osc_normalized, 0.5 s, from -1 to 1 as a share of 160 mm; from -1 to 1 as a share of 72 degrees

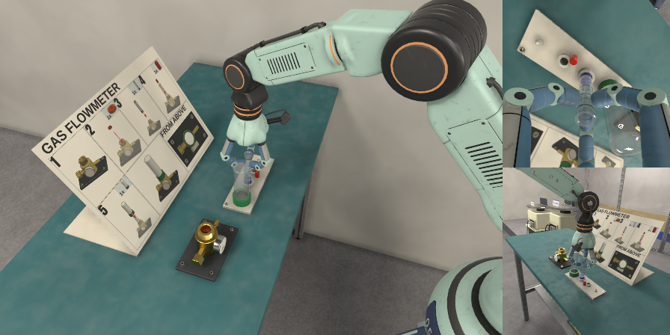R 430 -356 82, 0 0 -100, 20 98 0, 15, tips 0 -16 132, 13 7 132, -13 7 132. Camera 431 303 704, -1 -72 -69, -100 1 0

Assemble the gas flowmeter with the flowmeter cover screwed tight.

[0.009, -0.006, 0.155, 0.000, 0.000, 0.000, 1.00, 0.000, 0.000, 0.000, 0.000, 0.000, 0.000, 0.000, 0.000, 0.000]
